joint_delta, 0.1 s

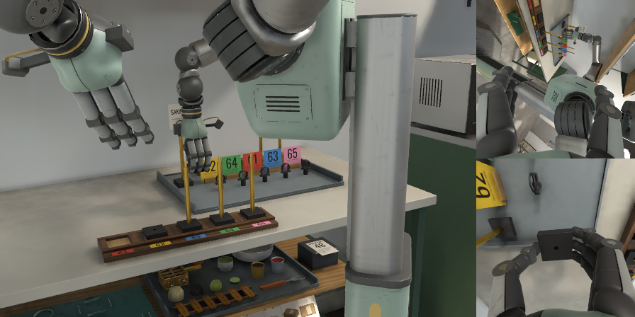R joints 101 66 -120 112 -70 -3 0, 441 -372 114, 0 0 -100, -71 71 0, 46, tips 0 -31 144, 23 32 146, 0 32 146, -23 32 146. L joints 55 143 -61 129 -40 85 -132, 206 366 450, 11 -87 -47, 24 -44 87, 126, tips 0 76 145, 23 -74 147, 0 -74 147, -23 -74 147. Torso joints 851. Base. Camera -145 944 527, 31 -91 -27, -95 -31 -3

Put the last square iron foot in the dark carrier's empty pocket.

R489447508501508502556485t500533487i500480495m500481496r500480495 L500501501499500502501500i500500500m500500500r500500500 T499 B500500500
